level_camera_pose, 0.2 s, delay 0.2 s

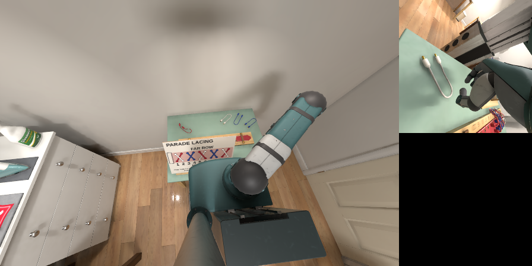R 385 914 300, -29 96 5, -44 -9 -90, 9, tips 18 30 106, 18 63 108, 7 44 74. Base. Head -6 63. Camera 965, 0 89 45, 100 0 0
R596729325471596505456491410009t500500500i500500500m500500500 B500500500 E500500

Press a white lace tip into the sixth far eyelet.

R612734319492599507429499430009
